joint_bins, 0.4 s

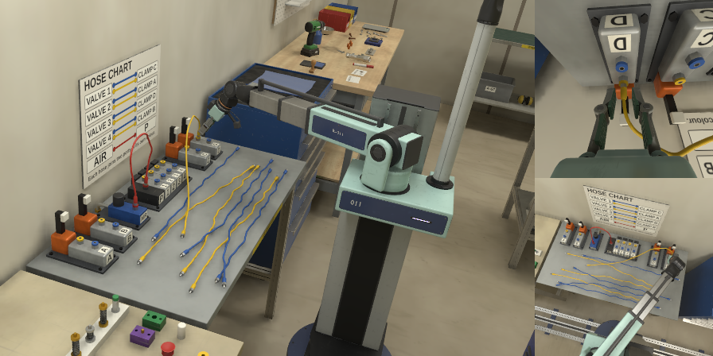R joints 115 86 116 133 15 -58 -30, -255 -758 106, 0 -52 -85, 100 -1 0, 26. Torso joints 706. Base. Camera 1712 33 1020, -86 -22 -46, -30 94 12

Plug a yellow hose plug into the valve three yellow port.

120 158 116 116 95 67 184 70 128 128 128 128
